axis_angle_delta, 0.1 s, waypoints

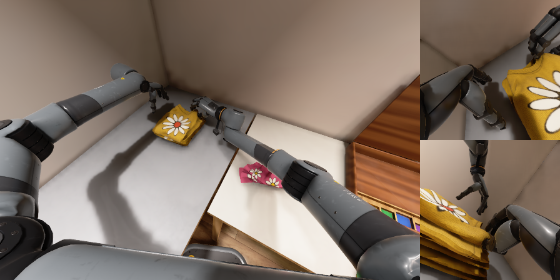R 713 140 855, 39 60 -70, 38 59 71, 20, tips 17 29 124, 25 65 125, 6 65 125, -14 63 121. L 721 317 883, 0 -5 -100, -97 24 -1, 94, tips 17 10 123, 28 -98 126, 6 -103 124, -18 -103 121. Base. Camera 126 8 1372, 62 7 -78, 11 -99 0

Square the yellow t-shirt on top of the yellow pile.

right position: 0.0 -0.1 -0.1; rotation: -0.08 -0.79 0.60 0.1; gripper: 1.2; thumb: 0.0 0.5 0.0; index: 0.0 -0.5 0.0; middle: 0.0 -0.5 0.0; ring: 0.0 -0.3 0.0
left position: 0.4 -0.6 0.5; rotation: 0.65 0.31 -0.69 1.3; gripper: 9.1; thumb: 0.0 -0.3 0.1; index: 0.0 -0.4 -0.2; middle: 0.0 0.2 0.0; ring: 0.0 0.1 0.0
base: 0.0 0.0 0.0
